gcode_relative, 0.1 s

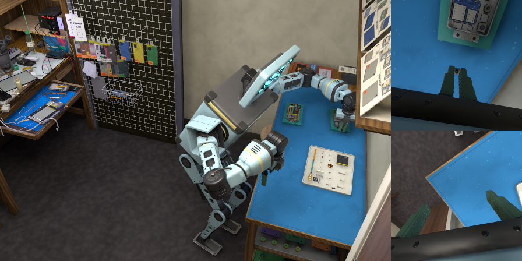R 389 -212 1057, 0 0 -100, 0 100 0, 110. L 481 483 915, 0 -1 -100, 92 39 0, 10. Base. Camera 850 -1358 2329, -47 60 -65, 79 61 0

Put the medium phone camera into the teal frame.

T2 G91 G1 X-3.4 Y21.6 Z0.4 A0.1 B-0.2 C0.5 S8.0
